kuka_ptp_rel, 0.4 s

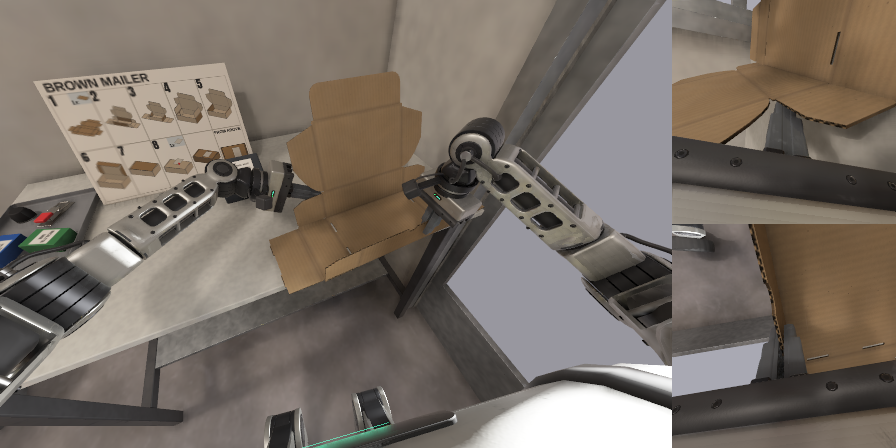R joints 30 49 -24 116 -120 110 -68, 400 -285 900, 8 2 -100, 96 28 8, 3. L joints 58 18 -64 63 117 -52 18, 548 -55 914, 5 -91 -40, -2 40 -91, 0. Torso joints 407. Base. Head -12 48. Camera 117 -16 1278, 66 -14 -74, -21 -98 0

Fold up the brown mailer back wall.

R: GRIP(0.4)
L: PTP_REL {A1 -0.15, A2 0.33, A3 0.26, A4 1.14, A5 0.43, A6 -1.71, A7 -0.59}
